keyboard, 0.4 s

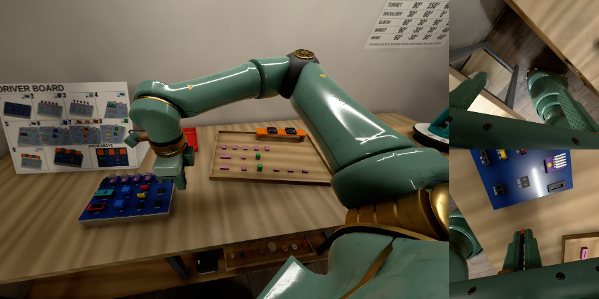R -112 321 244, 1 100 0, -6 0 100, 4. L -490 176 -38, 0 100 0, 79 0 61, 110. Base. Head -38 40. Camera 413, 0 64 77, 100 0 0

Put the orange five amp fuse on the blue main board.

R> a88 f8 s27 q2 x4
